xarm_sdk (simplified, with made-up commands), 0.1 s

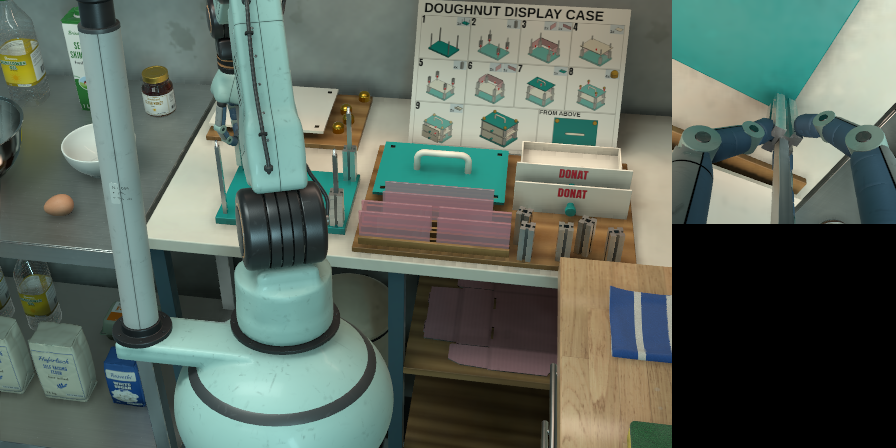R 455 201 99, -1 2 -100, 2 100 2, 19, tips 0 -15 144, 17 8 146, -17 8 145. Base. Camera -1046 -285 1088, 77 16 -61, 17 -98 -3
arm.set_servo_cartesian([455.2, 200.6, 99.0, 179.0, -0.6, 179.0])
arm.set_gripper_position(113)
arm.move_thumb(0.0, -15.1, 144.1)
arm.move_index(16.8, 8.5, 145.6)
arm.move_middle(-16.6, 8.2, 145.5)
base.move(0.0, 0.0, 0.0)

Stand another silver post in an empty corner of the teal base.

arm.set_servo_cartesian([455.3, 200.6, 94.7, 179.0, -0.5, 179.0])
arm.set_gripper_position(24)
arm.move_thumb(0.0, -7.6, 140.7)
arm.move_index(-10.2, 1.4, 129.6)
arm.move_middle(9.4, 2.1, 130.5)
base.move(-0.1, 0.0, 0.0)
